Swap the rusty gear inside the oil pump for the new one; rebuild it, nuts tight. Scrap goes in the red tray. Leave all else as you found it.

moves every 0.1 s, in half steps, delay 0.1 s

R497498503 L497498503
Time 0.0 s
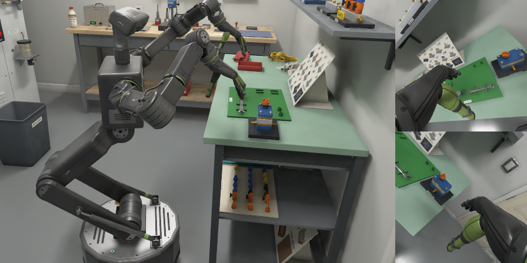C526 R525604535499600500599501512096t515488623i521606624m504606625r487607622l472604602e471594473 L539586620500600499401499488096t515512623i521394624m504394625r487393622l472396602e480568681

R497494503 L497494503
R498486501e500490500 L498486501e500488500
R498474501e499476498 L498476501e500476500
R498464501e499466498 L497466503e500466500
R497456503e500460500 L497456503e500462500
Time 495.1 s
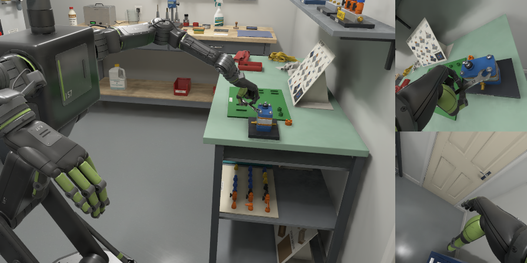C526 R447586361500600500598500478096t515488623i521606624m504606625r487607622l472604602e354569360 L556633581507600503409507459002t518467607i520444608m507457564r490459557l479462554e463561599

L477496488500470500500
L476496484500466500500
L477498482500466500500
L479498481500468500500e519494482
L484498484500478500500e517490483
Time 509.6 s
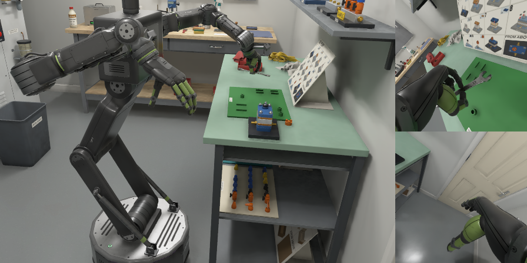C526 R483586464500600500596500473096t515488623i521606624m504606625r487607622l472604602e390569468 L575622663504600505448507415003t519469608i521446608m507457564r490459557l479462555e514556698

hold
hold
L491502492500510500500
L483508483500520500500
L479512475500528500500
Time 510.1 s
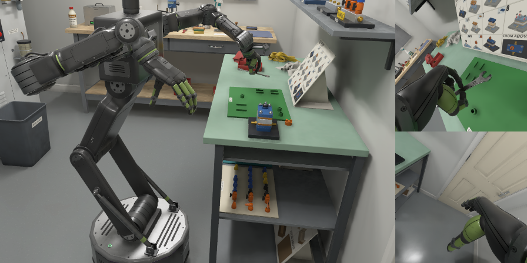C526 R483586464500600500596500473096t515488623i521606624m504606625r487607622l472604602e390569468 L574623662504600505444507417003t519469608i521446608m507457564r490459557l479462555e514556698

L477514470498532501500
L475516466498536501500
L475516464500536503500
L478516461500536503500
L479516460498536501500
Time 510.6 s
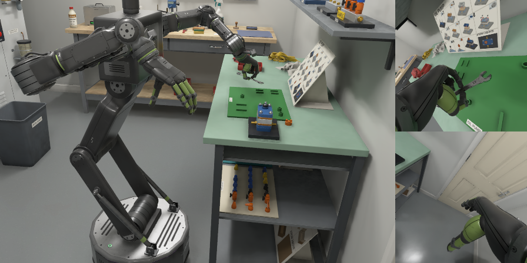C526 R483586464500600500596500473096t515488623i521606624m504606625r487607622l472604602e390569468 L568627653504600504421506439003t519469608i521446608m507457564r490459557l479462555e512558701

L479518460498536501500e498502501
L478516458498538501500e500496500
L478516455498538501500
L478516455498536501500
L480518454498536501500
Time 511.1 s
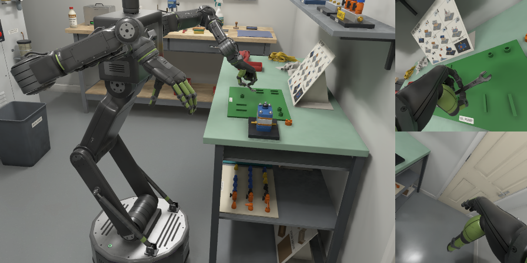C526 R483586464500600500596500473096t515488623i521606624m504606625r487607622l472604602e390568468 L563632641504600502405504469003t519469608i521446608m507457564r490459557l479462555e512558701

L483516452498536501500
L482516450498536501500
L483520452498534501500
L488532463500526500500
L491542476500518500500e514514483
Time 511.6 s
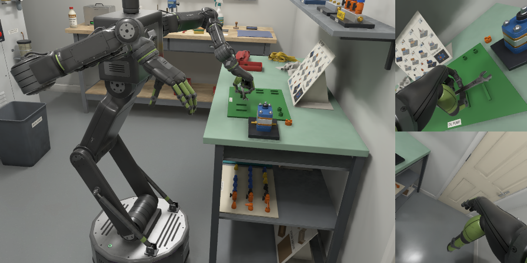C526 R483587464500600500596500473096t515488623i521606624m504606625r487607622l472604602e390568468 L558639627503600501400503503003t519469608i521446608m507457564r490459557l479462555e516562697

L494540490e511512488
L496530498e506512492
L498516504e502508499
Le500502500
L498500501
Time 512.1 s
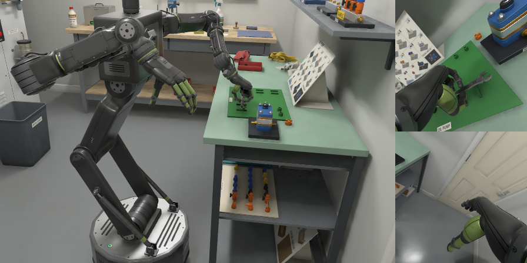C526 R483586464500600500596500473096t515488623i521606624m504606625r487607622l472604602e390568468 L558647625503600500400503507003t519469608i521446608m507457564r490459557l479462555e517564695

hold
hold
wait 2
L498510504499502498500
L498522504497504497500
L498522504
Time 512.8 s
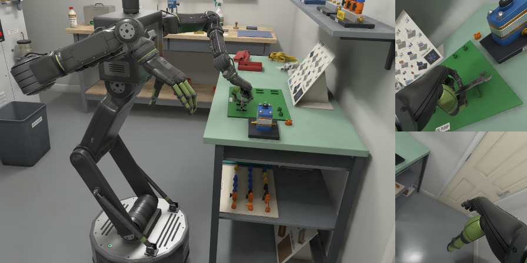C526 R483587464500600500596500473096t515488623i521606624m504606625r487607622l472604602e390568468 L558649625504600499400504508003t519469608i521446608m507457564r490459557l479462555e517566695

L498514504
L497512503
L498512501
L498510501
L498508501
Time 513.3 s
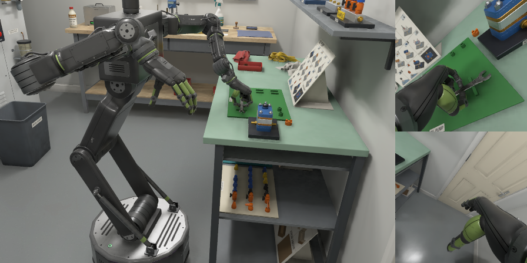C526 R483586464500600500596500473096t515488623i521606624m504606625r487607622l472604602e390568468 L558653625504600499400504509003t518469608i521446608m507457564r490459557l479462555e517568694

hold
hold
hold
L497506503t500499499i500503499
Lt500499500i500501500
Lt500502500i500498500
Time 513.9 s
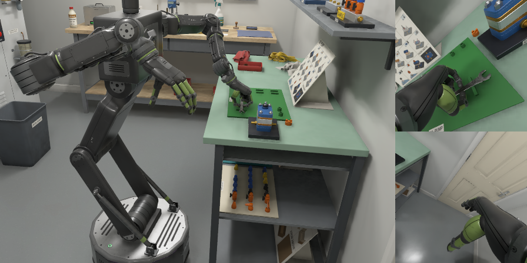C526 R483586464500600500596500473096t515488623i521606624m504606625r487607622l472604602e390568468 L558653625504600499400505509003t518469608i521445607m507457564r490459557l479462555e517568694

Lt500505501i500496500
Lt499509500i499487501m500500503r500500502l500500501
Lt499508500i498487501m500500506r500500504l500500502
L500498503t499500498i498492500m500500506r500501503
Li498498500m499500506r499499504l501500502
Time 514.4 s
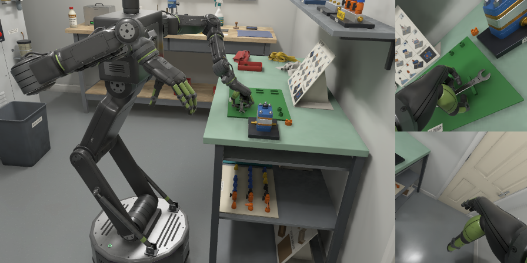C526 R483587464500600500596500473096t515488623i521606624m504606625r487607622l472604602e390569468 L558654625504600499400504509017t518477608i520434608m507457567r491459559l479462556e518568694

Li498501500r499500504
Lm500500503l500500502
Lt500499500r500500502
Lr500500502l500499501
L498498501
L498488501l500499501
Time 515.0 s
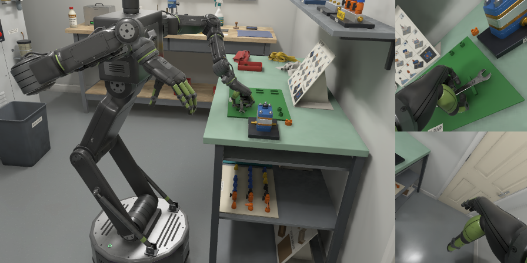C526 R483587464500600500596500473096t515488623i521606624m504606625r487607622l472604602e390568468 L558654625504600499400504509014t517474607i517432608m507457574r490459565l478462559e518568694

L498470501
L498458501e497476505
L498460501l501500500
L497470503
hold
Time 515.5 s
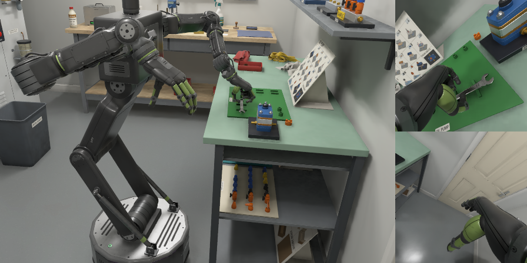C526 R483587464500600500596500473096t515488623i521606624m504606625r487607622l472604602e390569468 L558646625504600499400504509014t517473607i517432608m507457574r490459566l479461560e516564696

hold
hold
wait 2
L498498501t500503504i500496506m499500504
Lt501512513i500484515m499495523
Lt500526517i502471516m498471544
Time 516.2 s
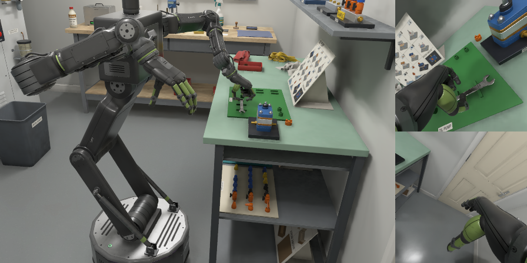C526 R483586464500600500596500473096t515488623i521606624m504606625r487607622l472604602e390569468 L558645625504600499400504509017t517475609i517430612m506457577r490459566l479461559e516564696

Lt500531512i503471509m499448543
Lt499526503i506480501m500449525
Lt498514499i505492499m503464507
Lt498506499i504497500m502483501
Li501498500m501492500
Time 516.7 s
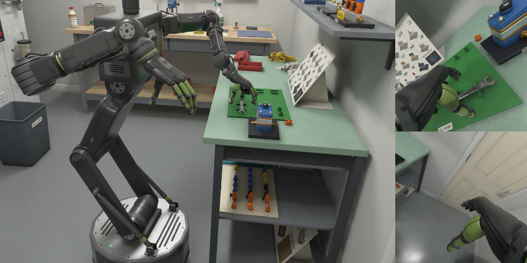C526 R483587464500600500596500473096t515488623i521606624m504606625r487607622l472604602e390569468 L558645625504600499400504509096t516512623i523395624m506398626r490459566l479461559e516564696

hold
L502498499t499494501i500508501m500505499
L515496487t499487501i500512501m500512500
L534494472501500502500t500485501i500511500m500512500
L552494456501502502500t500487500m500512500
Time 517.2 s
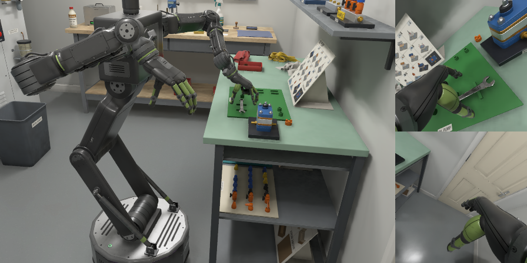C526 R483586464500600500596500473096t515488623i521606624m504606625r487607622l472604602e390569468 L560645623504600499400504508084t515503624i523405627m506402625r490459566l479461559e519563692

L566492442t500488500i500508499m500512500e544492437
L572490437501502502500t500494500i500512500m500512500e543490427
L574488436501504502500t500494500i500511500m500505500e539492425
L574488436t500496500i500505500m500505500e534496425
L572488437498502501500t500501500i501500500m500501500e530500423
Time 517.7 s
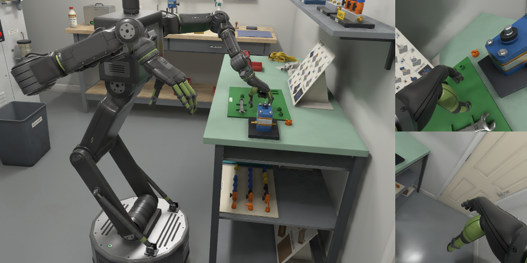C526 R483587463500600500596500473096t515488623i521606624m504606625r487607622l472604602e390569468 L579643607502600501401501511056t515489624i523419625m506417625r490459566l479461559e530562673

L574488438498504501500t501490499i500505500m500507499r500500499l500500499e526504421
L574488438t500498500i500501500m500502500r500501500l500500501e522506417
L569490442500502500500t501487499i499507500m500507499r500500499l500500499
L561492449500502500500t499503500i500498500m500498500r500500501l500500501
L545492463
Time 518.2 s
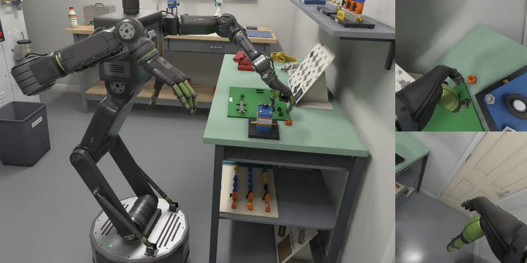C526 R483587463500600500596500473096t515488623i521606624m504606625r487607622l472604602e390569468 L597641591500600500401500513045t516482624i523423625m506423625r490460565l479461559e534563655

L526494478
L512496493i500499500
hold
hold
L500500503
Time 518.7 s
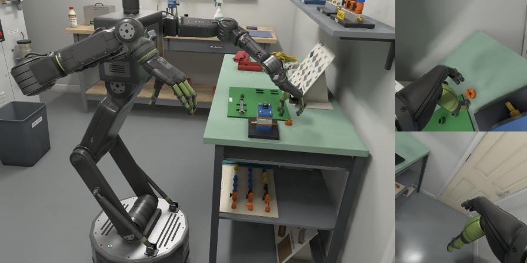C526 R483587464500600500596500473096t515488623i521606624m504606625r487607622l472604602e390569468 L604640585500600500401500514050t515486624i523421625m506421625r490460566l478461560e535566646

hold
L498498501500502500500
hold
hold
L498518504t500499500
